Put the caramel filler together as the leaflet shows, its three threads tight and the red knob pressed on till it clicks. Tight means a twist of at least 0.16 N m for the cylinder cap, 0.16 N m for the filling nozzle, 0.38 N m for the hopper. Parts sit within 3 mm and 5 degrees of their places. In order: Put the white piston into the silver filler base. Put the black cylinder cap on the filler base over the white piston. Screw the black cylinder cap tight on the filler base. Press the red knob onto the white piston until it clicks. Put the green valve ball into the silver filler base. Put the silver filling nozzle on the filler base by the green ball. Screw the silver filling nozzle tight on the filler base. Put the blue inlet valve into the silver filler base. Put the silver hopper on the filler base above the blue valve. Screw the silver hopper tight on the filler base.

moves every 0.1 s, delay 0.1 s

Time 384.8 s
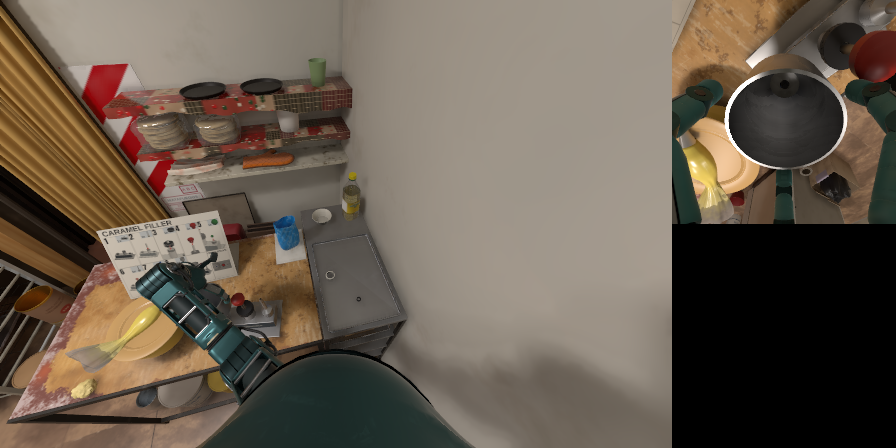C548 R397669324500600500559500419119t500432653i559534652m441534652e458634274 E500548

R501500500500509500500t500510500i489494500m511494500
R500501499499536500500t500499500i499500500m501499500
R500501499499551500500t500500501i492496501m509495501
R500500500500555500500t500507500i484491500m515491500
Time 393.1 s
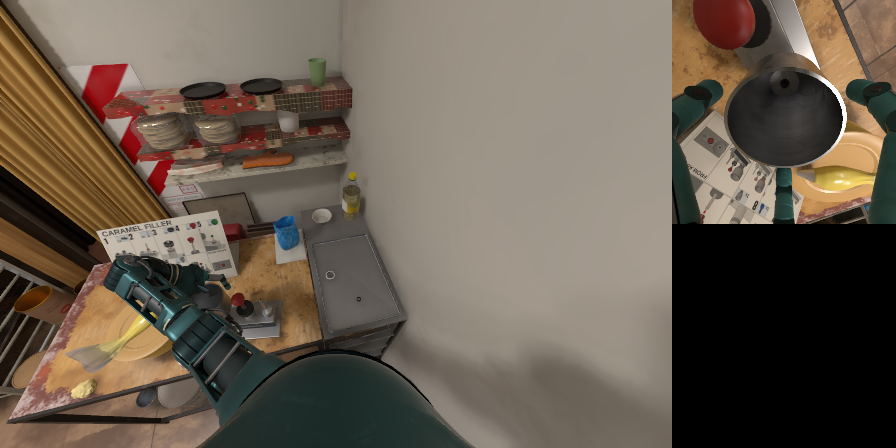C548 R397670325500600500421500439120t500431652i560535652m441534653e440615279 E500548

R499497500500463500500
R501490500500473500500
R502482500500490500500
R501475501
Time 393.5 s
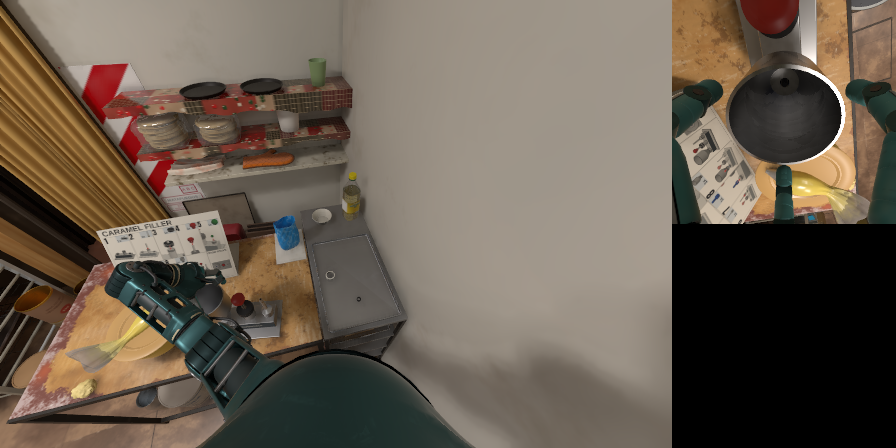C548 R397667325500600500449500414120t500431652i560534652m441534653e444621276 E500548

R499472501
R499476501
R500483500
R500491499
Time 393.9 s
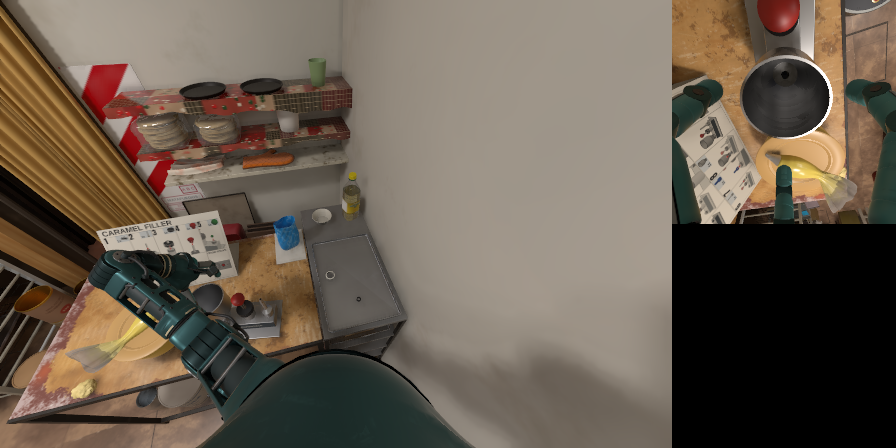C548 R397655325500600500449500414120t500431652i560534652m441534653e442619277 E500548

hold
R500500500
hold
hold
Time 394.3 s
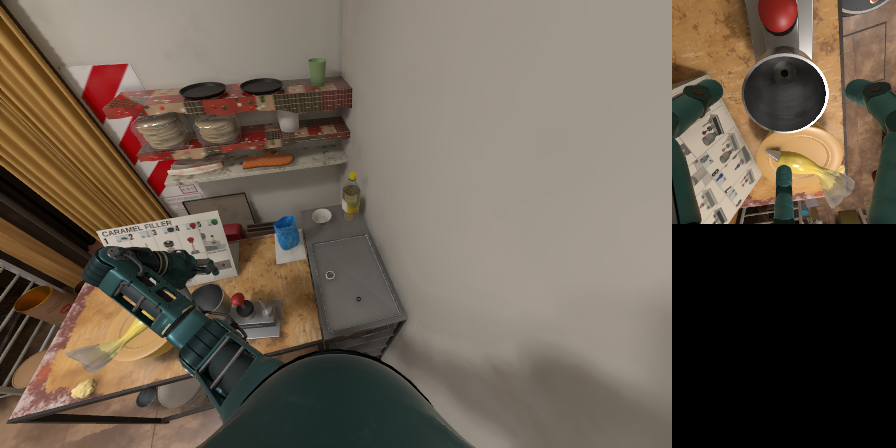C548 R397655325500600500449500414120t500431652i560534652m441534653e442618277 E500548

hold
hold
hold
hold
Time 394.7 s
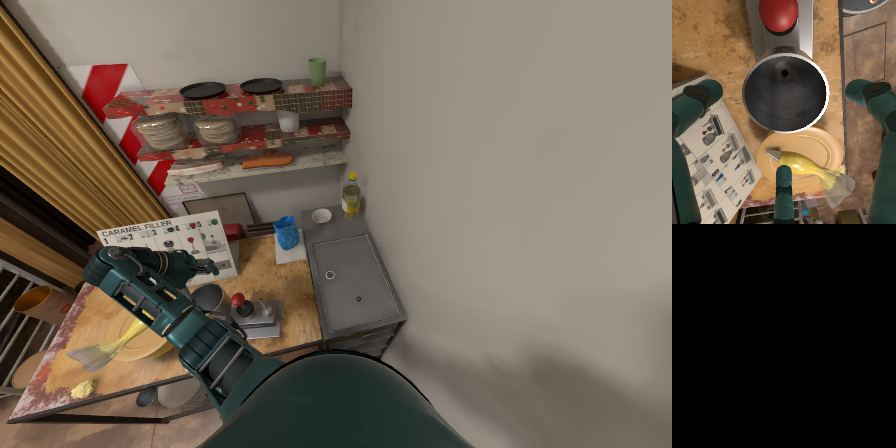C548 R397655325500600500449500414120t500431652i560534652m441534653e442618277 E500548

hold
hold
hold
hold
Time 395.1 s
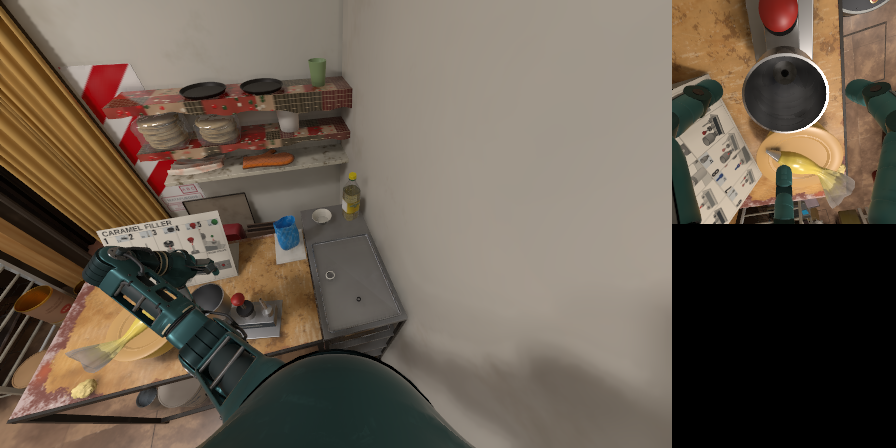C548 R397655325500600500449500414120t500431652i560534652m441534653e442618277 E500548

done
